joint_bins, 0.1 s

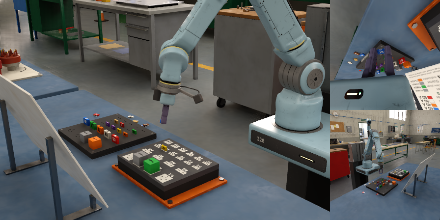R joints 11 28 -12 118 6 29 -2, 503 -160 70, 17 -6 -98, 60 80 6, 18. Torso joints 510. Base. Camera 1204 792 537, -56 -75 -35, -80 60 -2

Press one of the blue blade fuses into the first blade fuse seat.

134 124 139 133 127 117 113 0 128 128 128 128
